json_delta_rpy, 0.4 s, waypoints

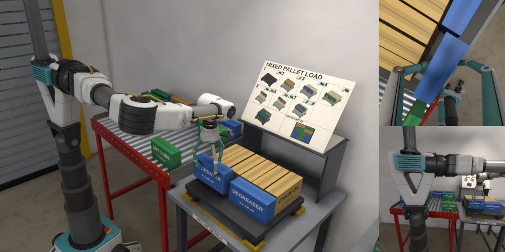R 316 -584 942, 4 -2 -100, -99 14 -4, 77, tips 0 -42 203, 41 21 199, -40 21 199. Base. Camera -514 -1198 1674, 67 59 -46, 66 -75 0

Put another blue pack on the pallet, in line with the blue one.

{"arm": {"position": {"x": 2.7, "y": -9.1, "z": -23.5}, "rotation": {"roll": -0.2, "pitch": -0.3, "yaw": -0.5}, "grip": 0.35, "thumb": {"thumb_x": 0.0, "thumb_y": 13.2, "thumb_z": -1.4}, "index": {"index_x": -3.5, "index_y": -9.2, "index_z": -1.0}, "middle": {"middle_x": 4.1, "middle_y": -9.9, "middle_z": -1.1}}}
